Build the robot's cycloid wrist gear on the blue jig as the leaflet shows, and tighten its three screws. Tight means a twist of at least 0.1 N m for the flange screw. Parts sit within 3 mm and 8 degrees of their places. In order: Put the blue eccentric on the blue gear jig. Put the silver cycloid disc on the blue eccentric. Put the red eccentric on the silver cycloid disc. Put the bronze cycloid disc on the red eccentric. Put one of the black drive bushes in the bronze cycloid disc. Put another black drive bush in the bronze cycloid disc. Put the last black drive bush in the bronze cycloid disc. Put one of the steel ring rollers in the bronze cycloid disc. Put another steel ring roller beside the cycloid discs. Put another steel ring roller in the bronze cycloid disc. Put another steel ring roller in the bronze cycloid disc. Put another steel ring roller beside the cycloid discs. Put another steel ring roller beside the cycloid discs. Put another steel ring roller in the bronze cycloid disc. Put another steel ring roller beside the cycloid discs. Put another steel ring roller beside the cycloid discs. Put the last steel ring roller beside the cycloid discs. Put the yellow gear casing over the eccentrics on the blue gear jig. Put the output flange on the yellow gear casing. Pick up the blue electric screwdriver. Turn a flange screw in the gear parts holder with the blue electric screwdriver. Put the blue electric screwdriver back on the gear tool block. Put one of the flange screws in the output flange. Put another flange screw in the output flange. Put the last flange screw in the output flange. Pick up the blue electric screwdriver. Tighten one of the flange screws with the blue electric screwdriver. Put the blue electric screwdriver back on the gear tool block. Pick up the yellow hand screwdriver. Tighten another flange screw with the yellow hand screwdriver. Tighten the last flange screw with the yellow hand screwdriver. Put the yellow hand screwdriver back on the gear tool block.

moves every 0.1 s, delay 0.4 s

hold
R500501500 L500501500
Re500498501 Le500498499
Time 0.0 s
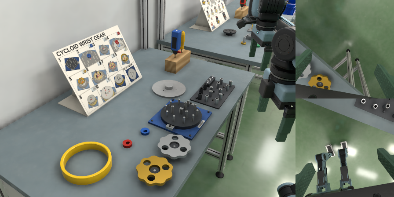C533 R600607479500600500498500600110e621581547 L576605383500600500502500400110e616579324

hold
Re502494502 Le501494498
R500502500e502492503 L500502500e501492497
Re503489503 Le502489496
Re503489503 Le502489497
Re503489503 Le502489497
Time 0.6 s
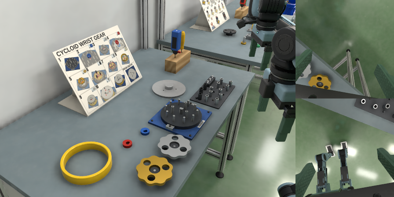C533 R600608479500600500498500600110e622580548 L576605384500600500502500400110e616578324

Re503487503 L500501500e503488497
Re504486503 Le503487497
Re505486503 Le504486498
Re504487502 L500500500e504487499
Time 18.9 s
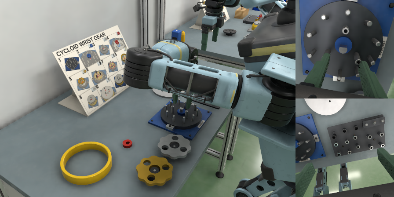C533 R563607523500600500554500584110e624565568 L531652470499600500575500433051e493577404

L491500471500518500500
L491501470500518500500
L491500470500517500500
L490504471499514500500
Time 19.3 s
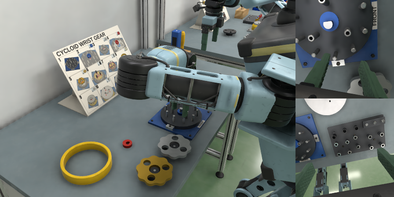C533 R563607523500600500554500584110e624564568 L527652458499600500554500416051e491576391

L488509473499511500500
L490513479500507500500
L493514487e501505486
L496510494
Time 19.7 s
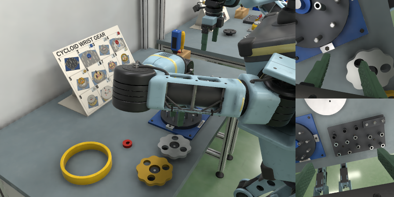C533 R563607523500600500554500584110e624564568 L523652445499600501531501405051e490577376

hold
hold
hold
hold
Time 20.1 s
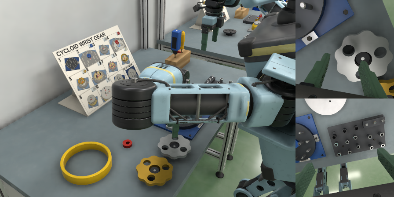C533 R563607523500600500554500584110e624565568 L519658437500600500522500402051e491580369

L500502500
L500503501
L501504501
L501505501
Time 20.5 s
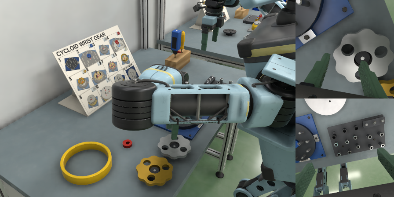C533 R563607523500600500554500584110e624565568 L519658437499600500522500403051e491580369

L501505501
L501504501499500499500
L500504501
L500505500
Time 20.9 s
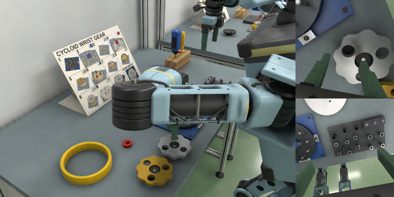C533 R563607523500600500554500584110e624565568 L519659437499600500522500403051e491581369

L500505500
L500504500
L500504500
L500504500
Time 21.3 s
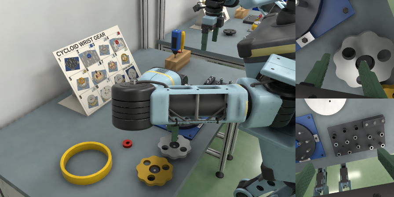C533 R563607523500600500554500584110e624565568 L519661437500600499522499403051e490582370

L500503500
L500503500
L500504500
L500504500
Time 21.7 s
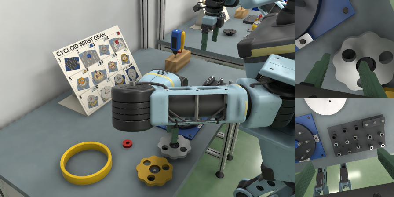C533 R563607523500600500554500584110e624565568 L519663437500600499522499403051e490583371

hold
hold
hold
L500500500500500500460
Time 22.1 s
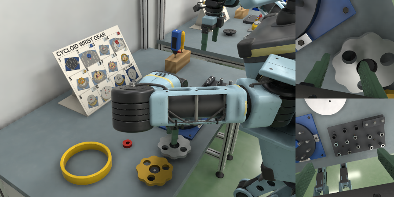C533 R563607523500600500554500584110e624565568 L519665437500600499522499403051e490584371

L500500500500500500460
L500500500500500500460
L500500500500500500490
L500500500500500500490
L500500500500500500490
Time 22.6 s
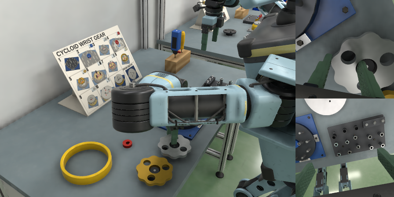C533 R563607523500600500554500584110e624565568 L519665437500600499522499403044e490584371

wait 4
L500499500
L500497500
L500495500
L500493500
L501491500
L501491500
L500489500
L500490500
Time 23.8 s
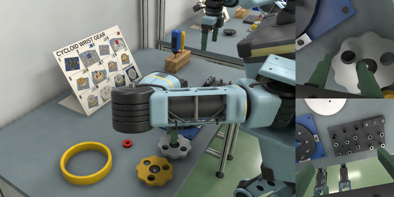C533 R563607523500600500554500584110e624565568 L519664437500600500522500403044e490583370

L500492500
L501495499
hold
hold
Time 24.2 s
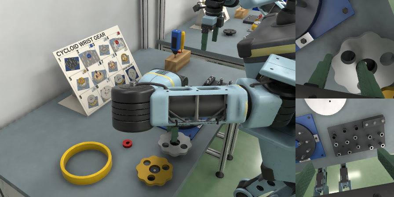C533 R563607523500600500554500584110e624565568 L519661437500600500522500403044e491582370

L500498500
hold
L500497500
L500494500
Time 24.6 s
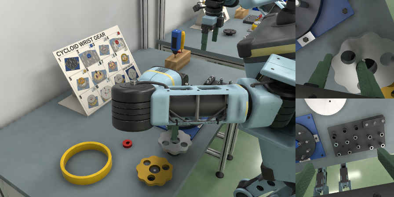C533 R563607523500600500554500584110e624565568 L520659437500600500522500403044e491581369

L500491501
L501486501e501490501
L501483501
L502482505499502500500
L504484511499504500500
L506489520499505500500
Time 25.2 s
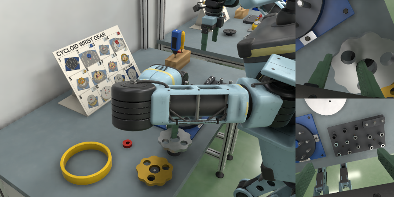C533 R563607523500600500554500584110e624565568 L520656437500600500522500403044e491579369

L508495526499507500500
L509498528499508500500e499497534
L509498528499508500500
L508498529499508500500
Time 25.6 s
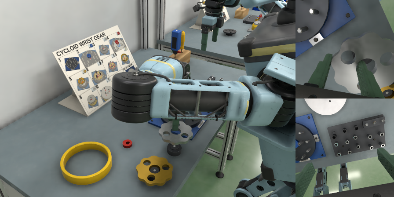C533 R563607523500600500554500584110e624564568 L521650442500600500518500402044e491576374

L508499528500508500500
L508498528500508500500e504498529
L509498528499507500500
L509498528499507500500
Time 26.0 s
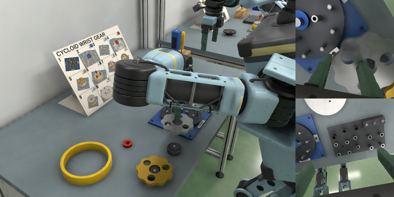C533 R563607523500600500554500584110e624564568 L525650455500600499506499400044e490576389

L509498528500508500500
L508497528500508500500
L508497527499508500500
L508497525499507500500e510499525
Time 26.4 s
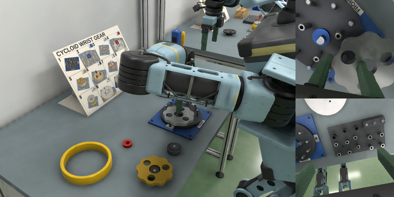C533 R563607523500600500554500584110e624564568 L528651467500600499494499400044e493576402

L508498524500506500500
L507500520500505500500
L507503515499504500500
L505503510
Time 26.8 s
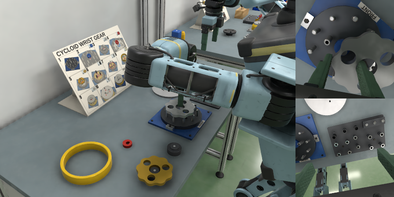C533 R563607523500600500554500584110e624564568 L531650479500600499483499402044e496577413

L504503506
L502501503
hold
hold
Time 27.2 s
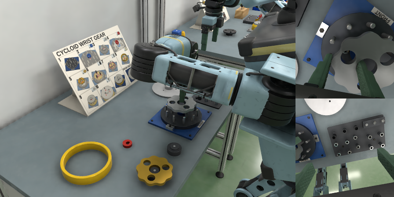C533 R563607523500600500554500584110e624564568 L534652486500600499477499403044e499579420

hold
L501499499
L501500499500500501500
L501500499
L500500499
L500501499
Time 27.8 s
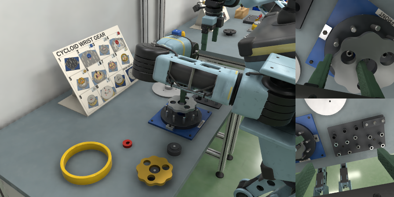C533 R563607523500600500554500584110e624564568 L535653487500600500477500403044e500579421

L500502499
L500503500
L500503500
L500503500
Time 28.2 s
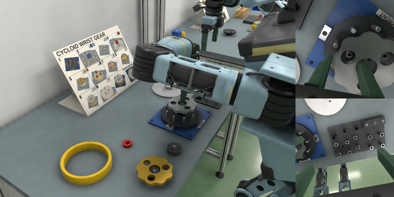C533 R563607523500600500554500584110e624564568 L535654487499600500477500403044e499580421

L500503500
L500503500
L501502500
L501502500
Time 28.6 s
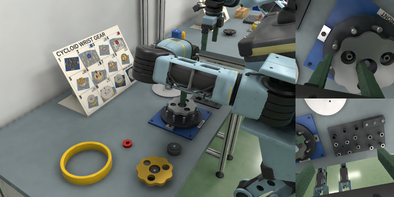C533 R563607523500600500554500584110e624564568 L535656487500600500477500403044e500581421

L500503499
L500503499
L501502500
L501501500
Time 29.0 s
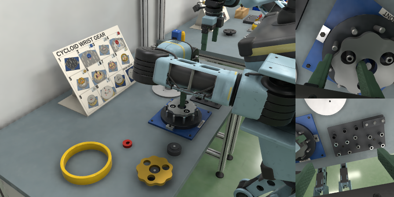C533 R563607523500600500554500584110e624564568 L535658487499600500477500403044e500582422

hold
hold
hold
L499498499
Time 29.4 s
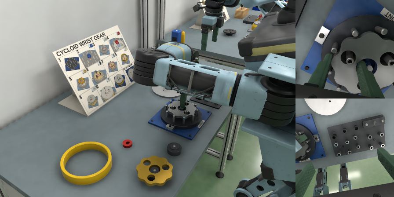C533 R563607523500600500554500584110e624564568 L535660487500600500477500403044e500584422

hold
L499499500
hold
hold
hold
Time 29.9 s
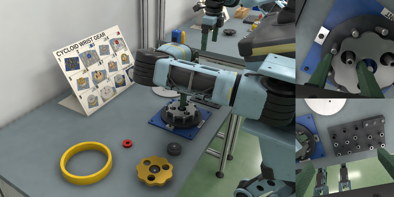C533 R563607523500600500554500584110e624564568 L535660487500600500477500403044e500584422

L500497499
hold
L500498499
hold
L500500500
hold
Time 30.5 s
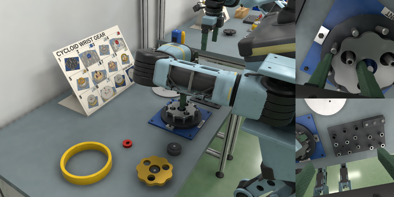C533 R563607523500600500554500584110e624564568 L535660487499600500477500403044e500584422

L500498500
hold
hold
hold
hold
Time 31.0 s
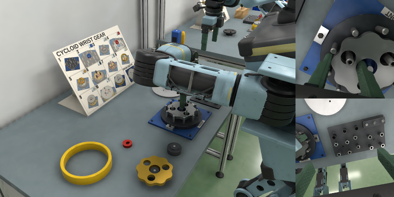C533 R563607523500600500554500584110e624564568 L535660487500600500477500403044e500584422

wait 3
L501498500
hold
L501499499
hold
L500500499
hold
L500499499
L500499500
hold
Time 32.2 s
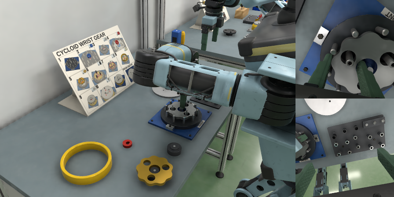C533 R563607523500600500554500584110e624564568 L535661487499600500477500403044e500584422

L501499500
L501499500
hold
L500499499
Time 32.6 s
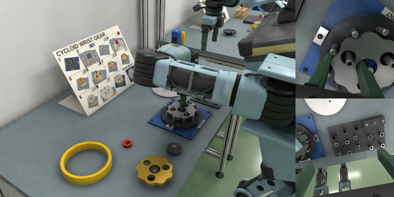C533 R563607523500600500554500584110e624564568 L535661487499600500477500403044e500584422

hold
hold
L500500500500499500514
L500500500500499500504
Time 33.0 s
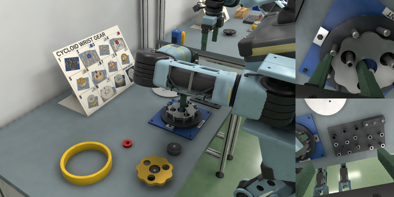C533 R563607523500600500554500584110e624564568 L535662487499600500477500403044e500585422

hold
hold
hold
hold
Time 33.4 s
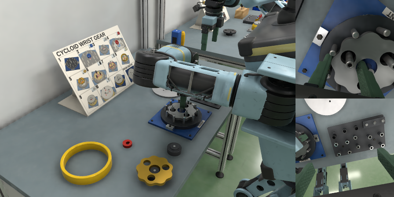C533 R563607523500600500554500584110e625564568 L535662488500600502478501403052e500585422

hold
L500499500
L501493500
L500484499
L496475496500501500500
L490472491
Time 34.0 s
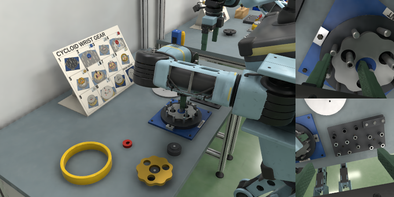C533 R563607523500600500554500584110e624564568 L535662487499600500478500402048e500585422

L479481482500502500500
L469495473500503500500
L463501469500503500500
L462501469500503500500
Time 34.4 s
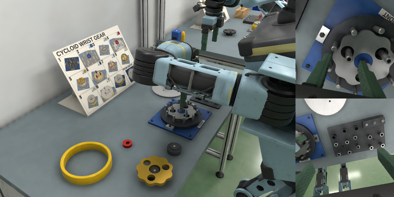C533 R563607523500600500554500584110e624564568 L534654486500600501477500403048e498580418

L462501469499504500500e491497461
L462502469499504500500
L462502470500503500500
L463503470500503500500
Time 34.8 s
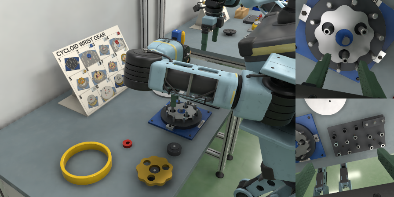C533 R563607523500600500554500584110e624564568 L520651474500600501473501404048e492579402

L462501470499503501500
L462501470499503501500
L462502469500503500500e501499468
L464505469500503500500
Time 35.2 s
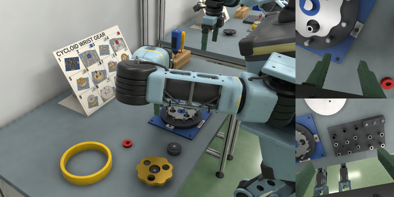C533 R563607523500600500554500584110e625564568 L504652461500600501468501405048e490579385

L472510470
L480514473
L486516479
L491513486
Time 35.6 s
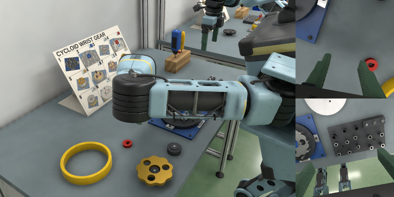C533 R563608523500600500554500584110e624565568 L488653447500600500464500407048e491580371

L495507493
L499502497
hold
hold
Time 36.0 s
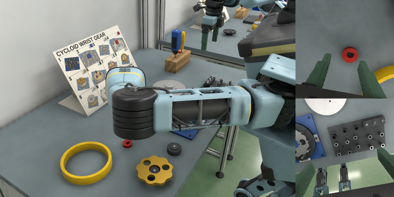C533 R563607523500600500554500584110e624565568 L480659437500600500463500407048e492583363

L500503500
L500507500
L500511500
L500514500
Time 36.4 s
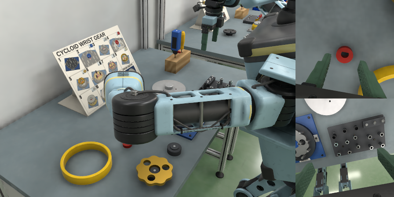C533 R563607523500600500554500584110e624565568 L479660435499600500463500407048e492583362

L500516500500501500500
L500516500
L501512500
L501508500
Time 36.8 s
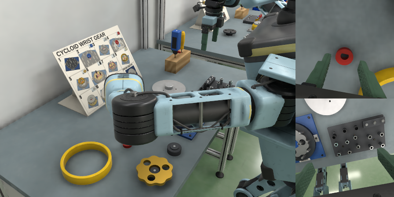C533 R563607523500600500554500584110e624565568 L479664435499600500463500407048e492585363

L500505499
L500502499
Le500496501
hold
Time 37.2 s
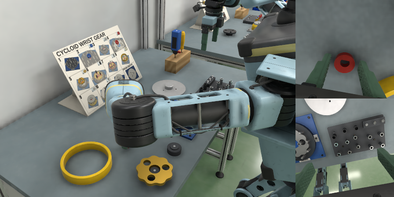C533 R563607523500600500554500584110e624565568 L479669435500600500462500408048e492588364

hold
L500501500500500499460
L500500500500500499460
L500500500500500500460
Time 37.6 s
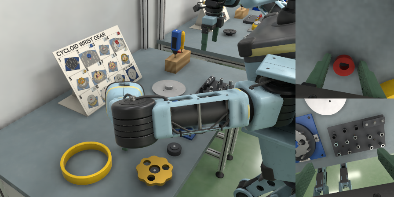C533 R563607523500600500554500584110e624564568 L479670435499600500462500408048e492587364

L500499500500500500490
L500499500500500500490
L500500500500500500490
L500500500
